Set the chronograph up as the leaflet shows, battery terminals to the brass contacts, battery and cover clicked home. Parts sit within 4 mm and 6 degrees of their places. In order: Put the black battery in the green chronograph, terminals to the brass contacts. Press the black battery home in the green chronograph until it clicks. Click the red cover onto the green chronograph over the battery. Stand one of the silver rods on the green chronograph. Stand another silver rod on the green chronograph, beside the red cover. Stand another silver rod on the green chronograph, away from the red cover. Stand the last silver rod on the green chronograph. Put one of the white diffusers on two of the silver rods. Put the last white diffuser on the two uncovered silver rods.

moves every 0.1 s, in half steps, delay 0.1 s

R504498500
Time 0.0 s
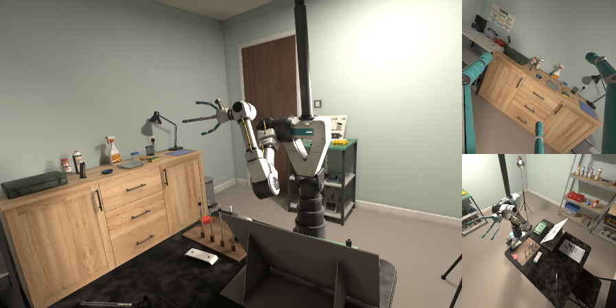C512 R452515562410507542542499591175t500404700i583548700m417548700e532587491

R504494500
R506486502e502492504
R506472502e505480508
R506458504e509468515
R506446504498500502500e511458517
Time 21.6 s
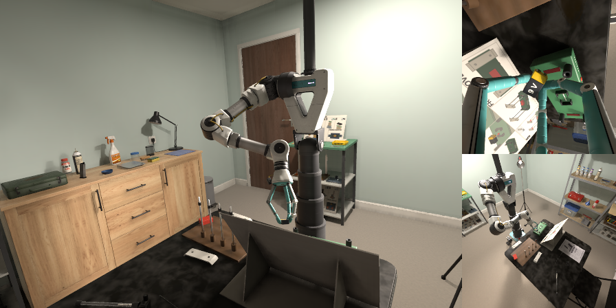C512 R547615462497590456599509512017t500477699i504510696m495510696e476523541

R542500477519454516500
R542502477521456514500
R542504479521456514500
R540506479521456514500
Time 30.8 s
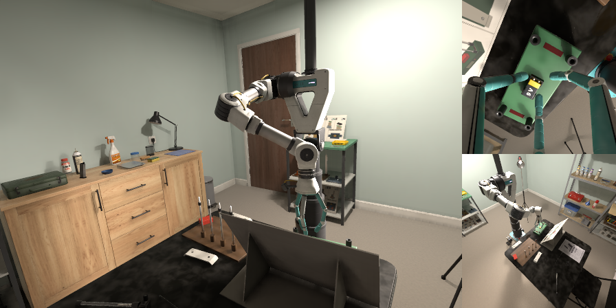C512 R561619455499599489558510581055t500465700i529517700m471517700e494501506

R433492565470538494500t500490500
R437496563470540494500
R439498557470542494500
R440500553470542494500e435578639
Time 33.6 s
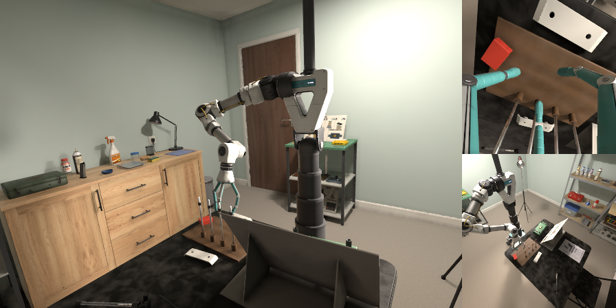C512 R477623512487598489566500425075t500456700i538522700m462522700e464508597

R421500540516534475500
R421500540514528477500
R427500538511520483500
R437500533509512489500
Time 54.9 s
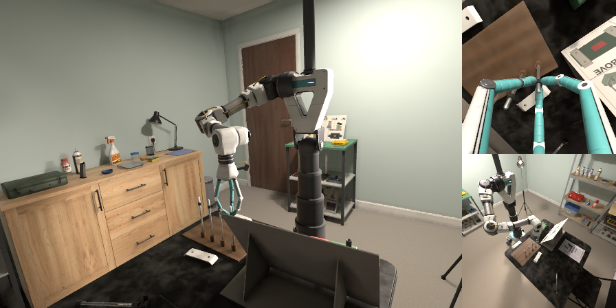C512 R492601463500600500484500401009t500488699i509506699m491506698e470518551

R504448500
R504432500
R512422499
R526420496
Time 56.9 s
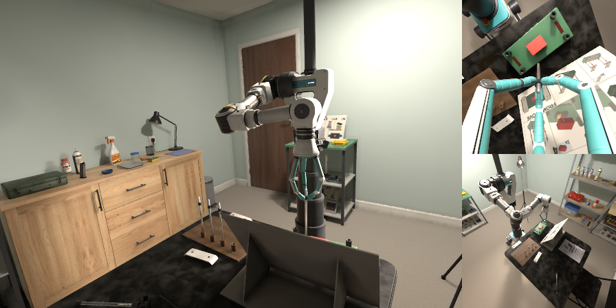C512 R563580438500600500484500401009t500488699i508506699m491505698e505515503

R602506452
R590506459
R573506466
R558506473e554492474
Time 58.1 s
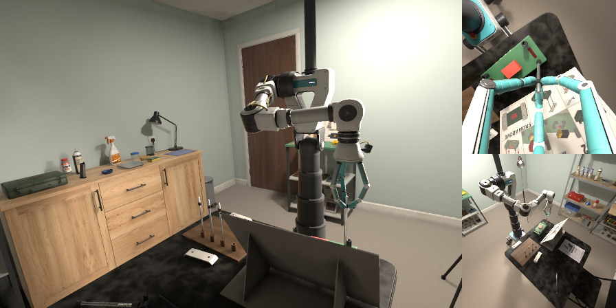C512 R586583426500600500485500401009t500488699i509505699m491506698e524514493

R502500502
R502502502498500498500
R502504500
R502508500
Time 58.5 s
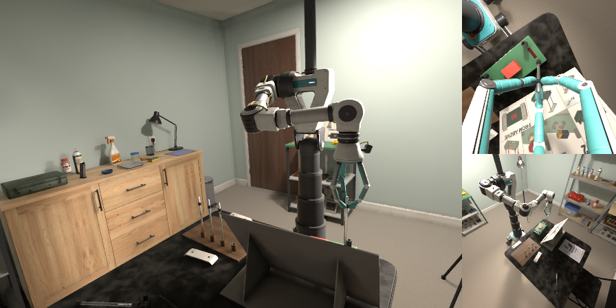C512 R586584426501600499485499401009t500488699i509505699m491506698e524515493

R502510500
R502512502
R502512502
R502512502
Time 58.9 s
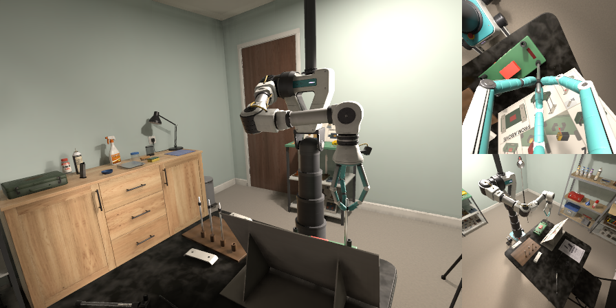C512 R586586426501600499485499401009t500488699i509505699m491506698e524516494

R502512502
R502510502
R502510502
R502510500
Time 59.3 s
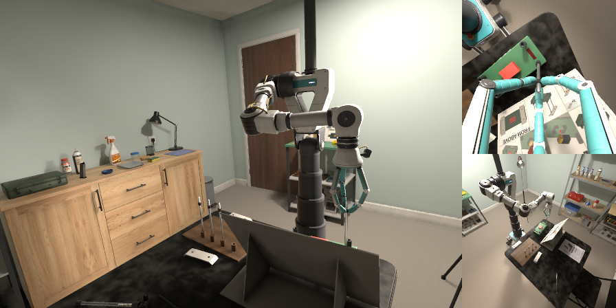C512 R586588426501600499485499401009t500488699i509505699m491506698e524517494

R502512500
R504514502
R504514502
R502514502
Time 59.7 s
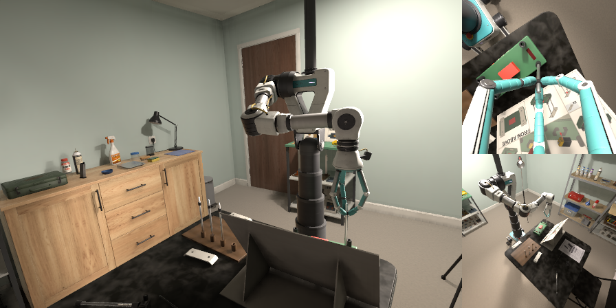C512 R586590426501600499485499401009t500488699i509505699m491506698e525518494

R502514502
R502512502
R502510502
hold
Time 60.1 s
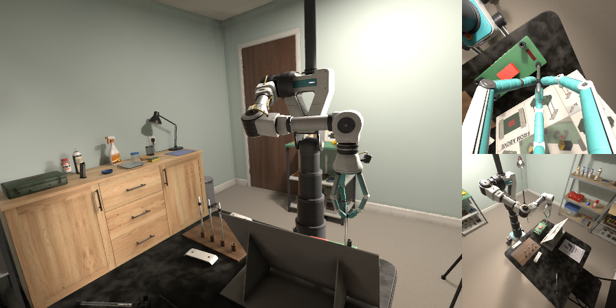C512 R587592426501600499485499401009t500488699i509505699m491506698e525519495

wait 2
Rt500505498i493496497m507497497
R500498502t500500501i500500501m500500501
Rt500499500i501500500m499500500
Rt500498500i501501500m499501500
Rt500498499i501501499m498501499
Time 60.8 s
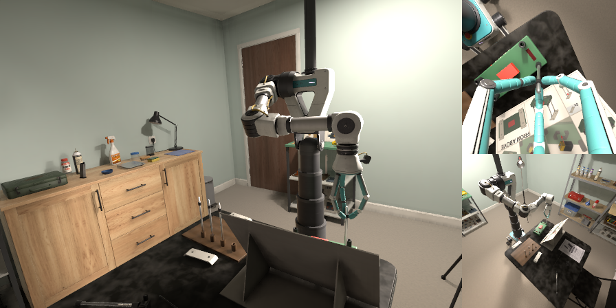C512 R586592426501600499485499401013t500486699i511507699m490507698e525519495

Rt500497500i502501500m498501500
Rt500495500i506503500m495503500
R502498500t500495501m495503501
Ri505502501m495502501
hold
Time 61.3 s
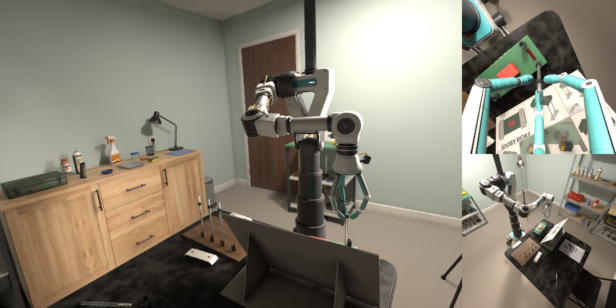C512 R586592426501600499485499401024t500481699i516509699m485509699e525519495

hold
hold
hold
R502484500
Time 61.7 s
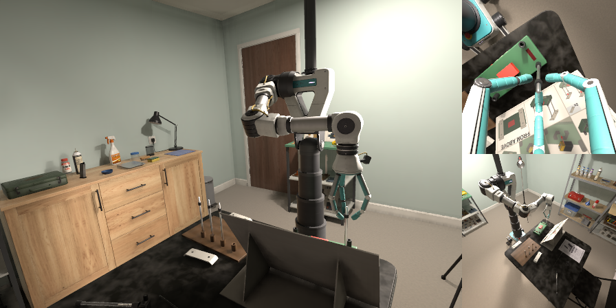C512 R586592426501600499485499401027t500480699i518510700m483510699e525519495

R504470500
R504448500
R502434502t500497500i502502500m497502500
R489424507496500500500e472466496
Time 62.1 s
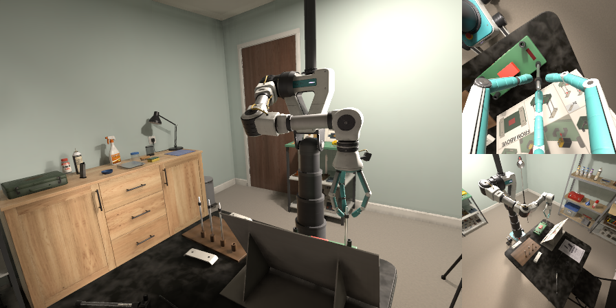C512 R587588426501600499485499401027t500480699i518510700m483510699e524517494

R473424514492500499500
R450438528480500498500
R429452538470500498500
R412470549460500497500
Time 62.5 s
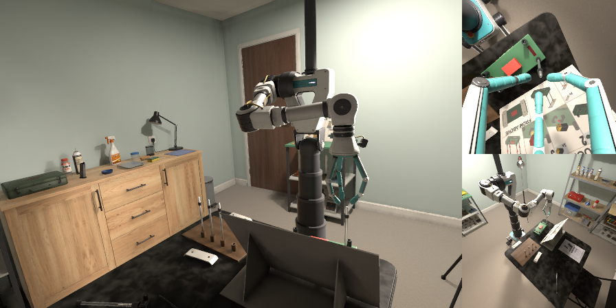C512 R582577427502600493485493401033t500477699i520512700m480511699e513514497

R405482555454502498500
R405492557450502500500
R405498559450502502500
R399504562455500506500
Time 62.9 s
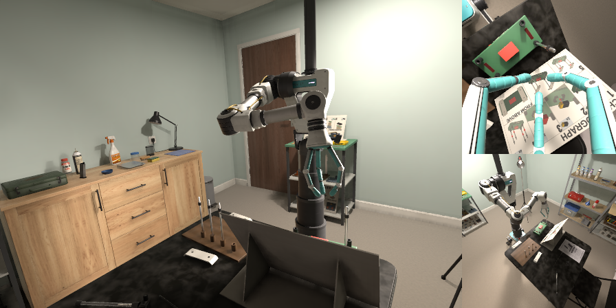C512 R567574434502595468484469406033t500477699i520512700m480512699e493519515

R390508566461502509500e401522639
R381514565475502512500e411506631
R375516564487504515500e422492622
R371516560497504516500e433482613
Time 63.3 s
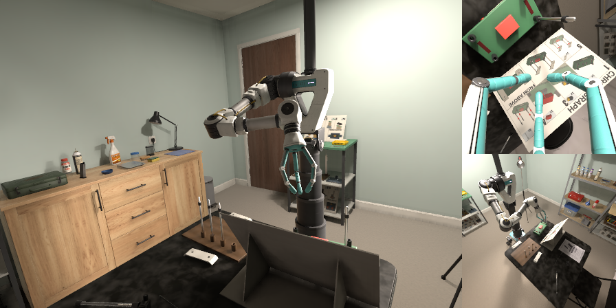C512 R549575442497586450485450415033t500477699i520512700m480512699e478522536

R369518558503504516500e439476608
R369518558507504517500e446470604
R371518558511504515500e452466599
R375516554521504510500e460454579
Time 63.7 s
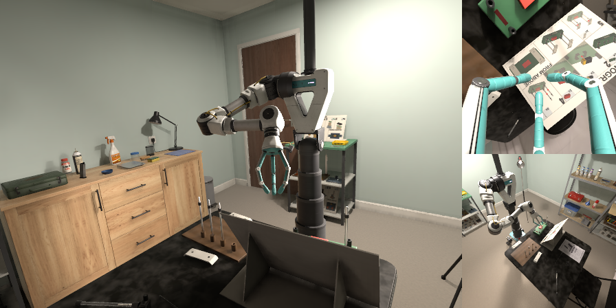C512 R527578452489586451487449415033t500477699i520512700m480512699e469518552

R380512545532504505500e466444553
R387510537542504497500e472438530
R391514532549502492500e477438514
R397514532549502488500
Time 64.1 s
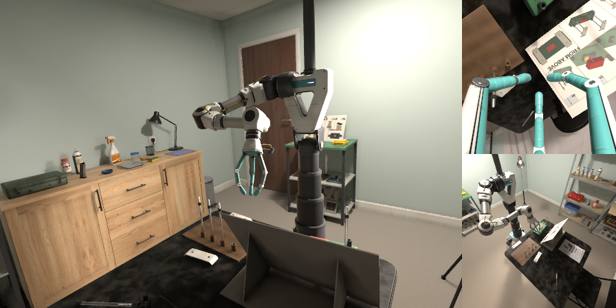C512 R508581460487593466487464408033t500477699i520512700m480512699e465509558

R399514534547500484500
R407514535541500483500
R413514533535500483500
R425516530527500486500
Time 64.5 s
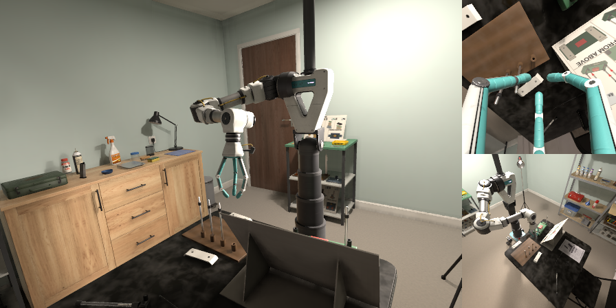C512 R492584467495599490485489402033t500477699i520512700m480512699e463503559

R438514523517500491500
R454512518
R469512514504500498500
R483508509
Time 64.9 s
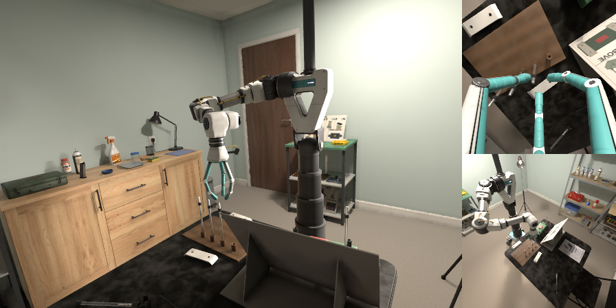C512 R482587472500600499484499401033t500477699i520512700m480512699e463502561

hold
hold
hold
R502512500
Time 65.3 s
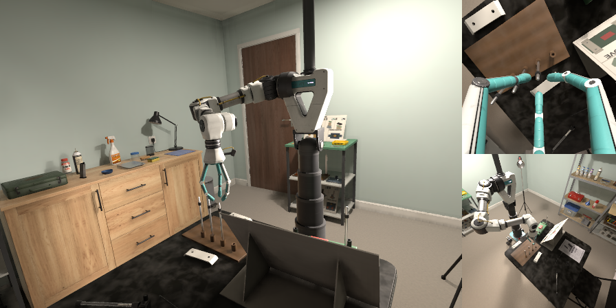C512 R481588473500600500484500401033t500477699i520512700m480512699e463503561

R502526500500502502500
R502544502
R502550502e504518498
R502550502
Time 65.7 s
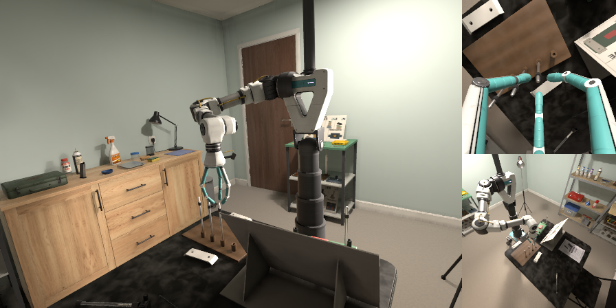C512 R480594473500600500484500401033t500477699i520512700m480512699e463505561

R502544500
R504534498
R504522498t500503500i497498500m502499500
R504512500t500508500i492495500m507496500
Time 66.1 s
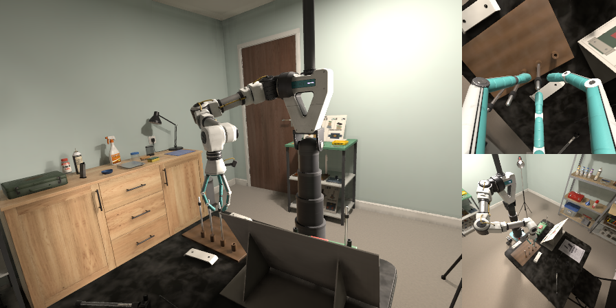C512 R480600473500600500484500401032t500478699i519511700m480511699e464507560

R502506500t500512500i490494500m510494500
Rt500505500i495497500m509495500
R502500500t500505500i496498500m504498500
Rt500502499i496498498m502499499
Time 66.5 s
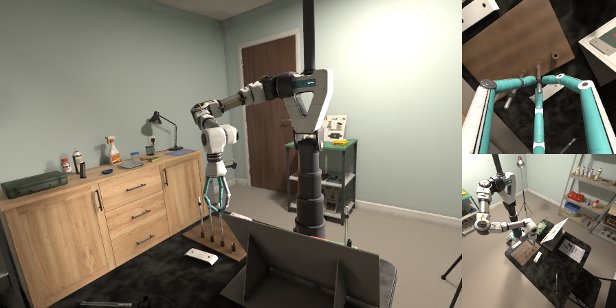C512 R480601473500600500484500401013t500487700i511507700m489506700e464508560

Rt500508498i490494496m507496497
Rt500511496i485491493m513492494
Rt500511496m514492494
Ri486491494
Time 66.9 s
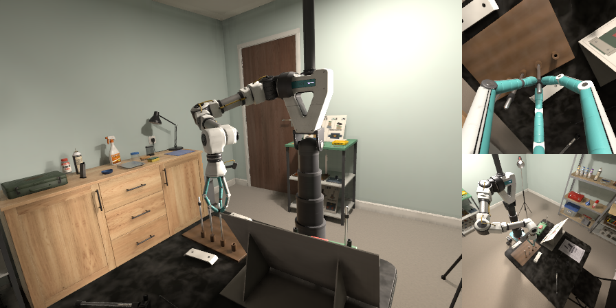C512 R480601473500600500484500401009t500490699i509506699m490505699e464508560

Ri486491494m514493494
hold
hold
R502484500
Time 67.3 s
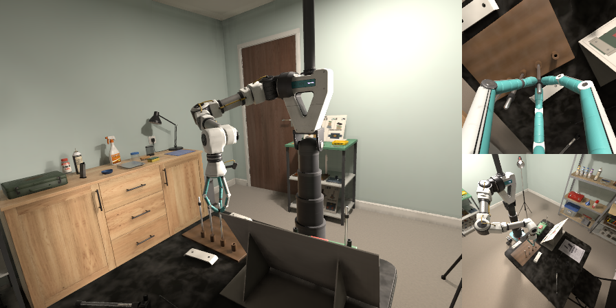C512 R480601473500600500484500401009t500490699i509506699m490506698e464508560

R502468500
R502444500
R506428498
R518420497
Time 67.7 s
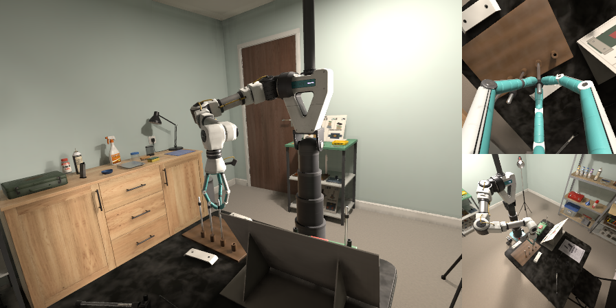C512 R480595473500600500483500401009t500490699i509506699m490506698e463505561

R538420497
R571428494e497470482
R603438490
R628452486
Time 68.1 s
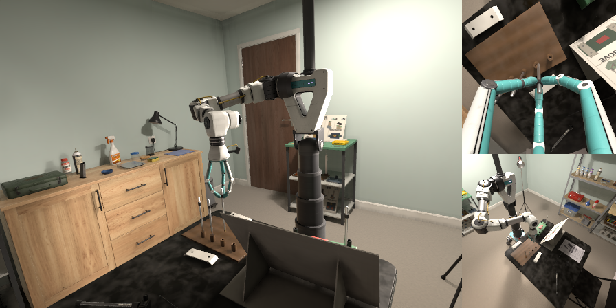C512 R489583471500600499484499401009t500490699i509506699m490506698e463501558

R642464483
R650472480
R652478478
R653484474i485492494
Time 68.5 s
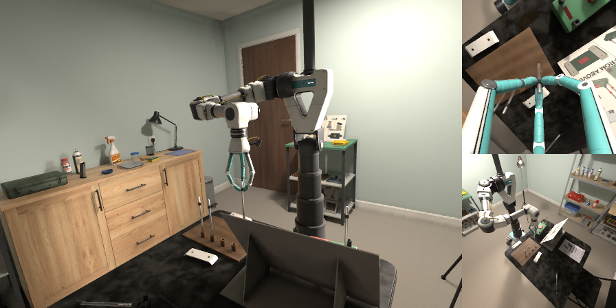C512 R511579468499600500484500401009t500490699i509506699m490506698e466502547

R651488470e543512407
R651494468500500498500e552512402
R653496466
R653498464
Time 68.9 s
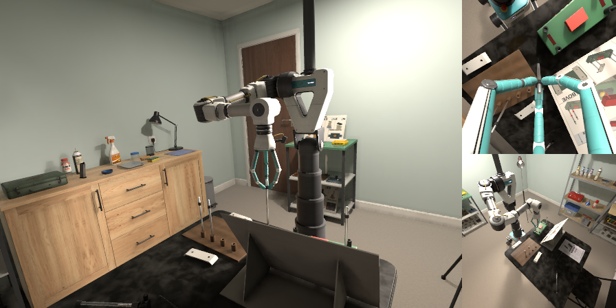C512 R534578463500600500484500401009t500490699i509506699m490506698e474504531

R651500462
R650502460
R648504460
R646508461
